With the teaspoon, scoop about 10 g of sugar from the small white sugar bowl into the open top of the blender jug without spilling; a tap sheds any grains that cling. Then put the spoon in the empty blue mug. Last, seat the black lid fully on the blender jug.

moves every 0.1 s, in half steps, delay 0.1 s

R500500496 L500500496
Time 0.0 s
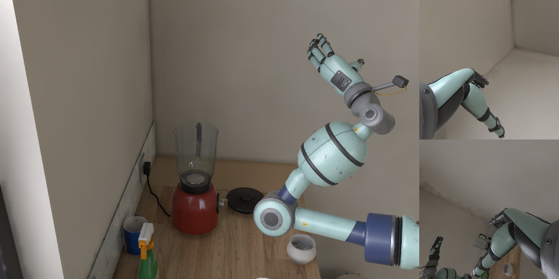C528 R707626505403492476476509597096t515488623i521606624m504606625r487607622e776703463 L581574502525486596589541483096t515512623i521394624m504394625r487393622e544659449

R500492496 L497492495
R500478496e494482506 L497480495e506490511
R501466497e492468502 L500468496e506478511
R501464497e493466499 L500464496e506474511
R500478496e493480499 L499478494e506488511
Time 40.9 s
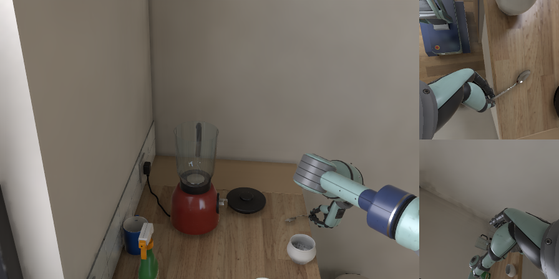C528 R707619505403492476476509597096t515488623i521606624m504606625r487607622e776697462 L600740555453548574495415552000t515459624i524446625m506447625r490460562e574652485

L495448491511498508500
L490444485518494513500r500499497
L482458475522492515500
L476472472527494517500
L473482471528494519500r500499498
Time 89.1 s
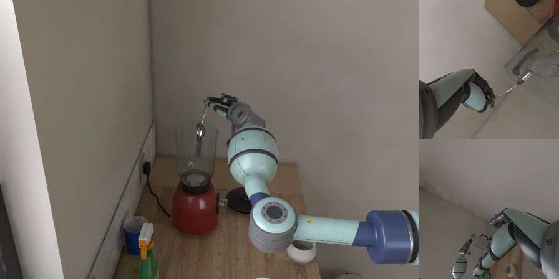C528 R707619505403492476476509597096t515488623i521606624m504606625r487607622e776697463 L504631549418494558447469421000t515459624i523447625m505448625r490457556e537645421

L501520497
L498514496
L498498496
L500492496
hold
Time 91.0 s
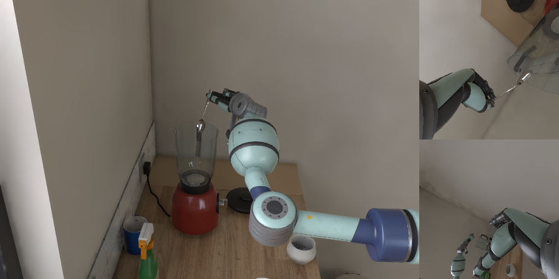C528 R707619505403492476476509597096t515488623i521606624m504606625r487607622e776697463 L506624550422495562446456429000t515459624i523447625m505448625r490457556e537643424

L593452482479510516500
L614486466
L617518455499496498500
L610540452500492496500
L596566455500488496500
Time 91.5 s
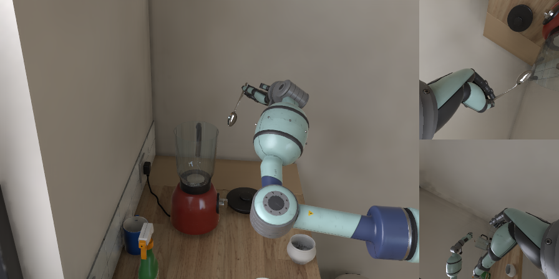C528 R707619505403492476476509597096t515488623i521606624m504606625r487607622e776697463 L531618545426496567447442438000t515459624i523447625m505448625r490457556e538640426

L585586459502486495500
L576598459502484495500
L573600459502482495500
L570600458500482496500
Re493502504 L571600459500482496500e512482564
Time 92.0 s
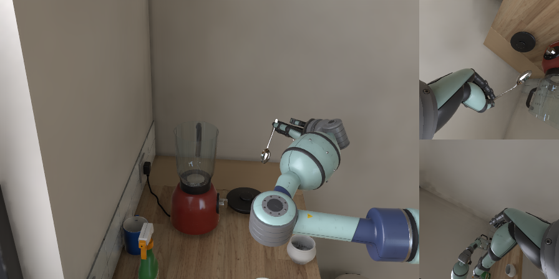C528 R707619505403492476476509597096t515488623i521606624m504606625r487607622e776697463 L556644532416499554455445430000t515459624i523447625m505448625r490457556e537643424

L571600459501482493500e518476579
L575602458501480493500
L571604459500482496500
L566602462500484496500
L556598465500486496500
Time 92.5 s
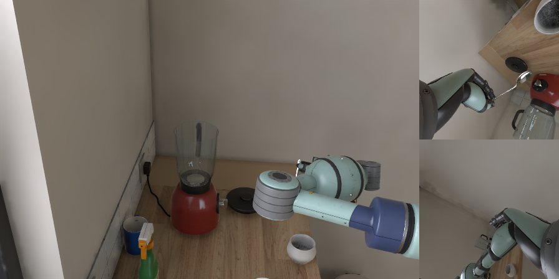C528 R707619505403492477476509597096t515488623i521606624m504606625r487607622e776697463 L576672521408502540465447423000t515459624i523447625m505448625r490457556e541640441

L543592470500490496500e553512599
L529574478
L517554484
L509530491
L502508495
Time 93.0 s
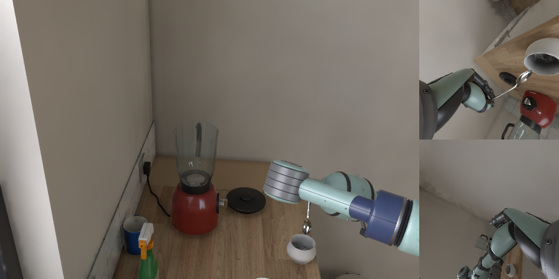C528 R707619505403492476476509597096t515488623i521606624m504606625r487607622e776697463 L585693516406504535468448421000t515459624i523447625m505448625r490457556e550643460

hold
hold
hold
hold
L495518496504500500500
L492536493509500500500
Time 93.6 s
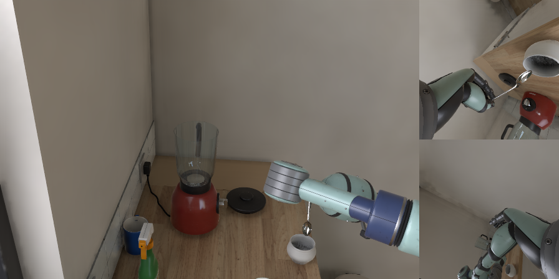C528 R707619505403492476476509597096t515488623i521606624m504606625r487607622e776697463 L585693516406504535468448421000t515459624i523447625m505448625r490457556e550644461

L494542492509500500500e507536510
L497542495e512534514
L498542496e516520521
L501542497496502500500
L502540499488500502500
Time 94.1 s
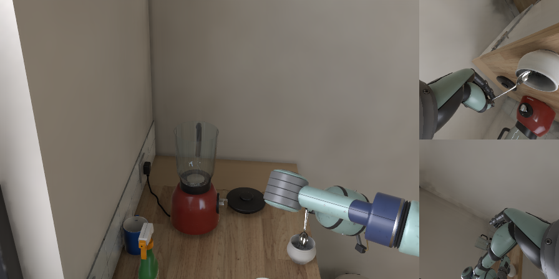C528 R707619505403492476476509597096t515488623i521606624m504606625r487607622e776697463 L584704515406503535468452418000t515459624i523447625m505448625r490457556e552651462

L502536499482500505500
L502530499475500509500
L500524500467500511500
L500520500464500510500
L500520500464500510500
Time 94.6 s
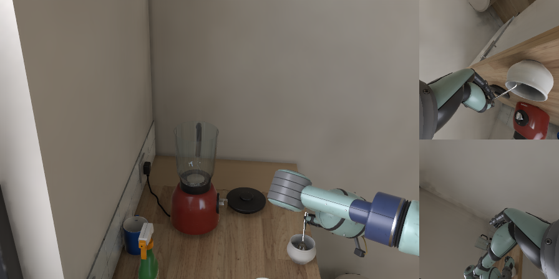C528 R707619505403492476476509597096t515488623i521606624m504606625r487607622e776697463 L584714516406504534472435430000t515459624i523447625m505448625r490457556e555653466

L503518501464500510500
L501516502464500510500e530492534
L502514504465500512500
L505512509465500512500
L504510512464500510500
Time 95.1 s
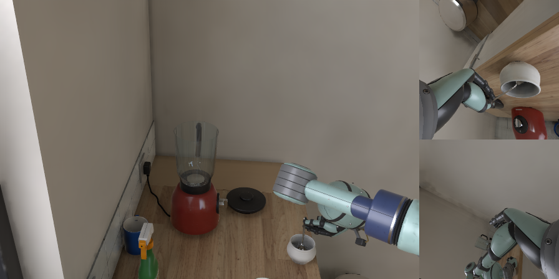C528 R707619505403492476476509597096t515488623i521606624m504606625r487607622e776697463 L584719517405505532480412456000t515459624i523447625m505448625r490457556e559652472

L504508512466500509500
L505508513467500511500
L505508513465500512500
L507508512464500510500
L507508510464500510500e547504536
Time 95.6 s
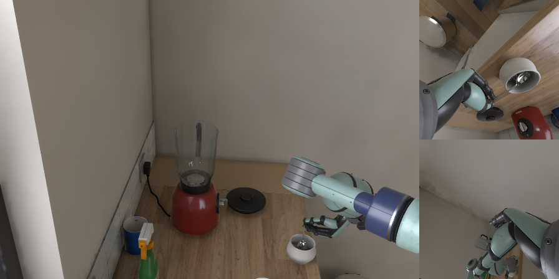C528 R707619505403492476476509597096t515488623i521606624m504606625r487607622e776697463 L586722521405506530490401488000t515459624i523447625m505448625r490457556e566651479

L506506508465500512500e553496540
L504504507465500512500e551498536
L503502505467500511500
L503500501472500508500
L502498499484500504500
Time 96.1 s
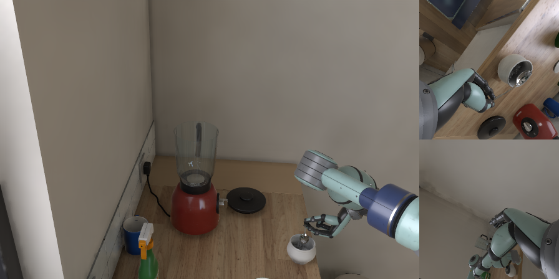C528 R707619505403492476476509597096t515488623i521606624m504606625r487607622e776697463 L587724524404506528500402521000t515459624i523447625m505448625r490457556e576650486

L499498498
hold
hold
hold
hold
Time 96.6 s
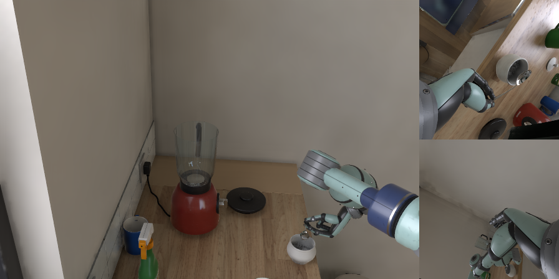C528 R707619505403492476476509597096t515488623i521606624m504606625r487607622e776697463 L587724524404507528501404528000t515459624i523447625m505448625r490457556e577651487

hold
L493482499498502501500
L483460502498506501500
L475440504500510500500
L469428505500514500500
